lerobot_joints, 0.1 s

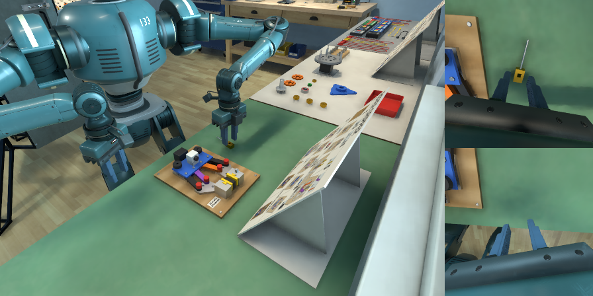R joints 76 53 -85 133 -100 91 48, 318 -170 908, 0 0 -100, 53 -85 0, 33. L joints 84 55 -105 129 -105 77 -100, 329 196 853, 0 0 -100, -7 100 0, 32. Torso joints 384. Base. Camera 873 -245 1352, -63 48 -61, 62 79 -2
{"right_j1.pos": 76.0, "right_j2.pos": 52.7, "right_j3.pos": -84.7, "right_j4.pos": 133.4, "right_j5.pos": -100.2, "right_j6.pos": 91.3, "right_j7.pos": 48.4, "right_grip.pos": 30, "left_j1.pos": 83.9, "left_j2.pos": 55.3, "left_j3.pos": -104.7, "left_j4.pos": 129.0, "left_j5.pos": -105.2, "left_j6.pos": 77.4, "left_j7.pos": -100.0, "left_grip.pos": 29, "t1.pos": 383.8, "forward.pos": 0.0, "left.pos": 0.0, "turn_left.pos": 0.0}

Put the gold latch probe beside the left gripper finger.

{"right_j1.pos": 75.9, "right_j2.pos": 52.7, "right_j3.pos": -84.7, "right_j4.pos": 133.4, "right_j5.pos": -100.2, "right_j6.pos": 91.3, "right_j7.pos": 48.4, "right_grip.pos": 30, "left_j1.pos": 82.1, "left_j2.pos": 54.8, "left_j3.pos": -105.6, "left_j4.pos": 128.0, "left_j5.pos": -107.5, "left_j6.pos": 76.0, "left_j7.pos": -99.9, "left_grip.pos": 29, "t1.pos": 383.8, "forward.pos": -0.1, "left.pos": -0.1, "turn_left.pos": 0.0}
